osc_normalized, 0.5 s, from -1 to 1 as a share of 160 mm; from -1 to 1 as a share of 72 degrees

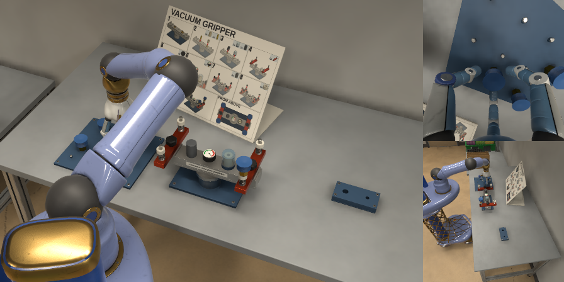R 536 -79 44, 0 0 -100, 53 85 0, 50, tips 0 -34 147, 28 17 147, -29 17 147. Base. Camera -682 -165 1145, 72 -10 -68, -13 -99 1

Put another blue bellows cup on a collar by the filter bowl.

[0.000, -0.001, -0.013, 0.000, 0.000, 0.000, 0.44, 0.000, 0.030, 0.000, -0.024, -0.019, 0.000, 0.030, -0.019, 0.000, 0.000, 0.000, 0.000]
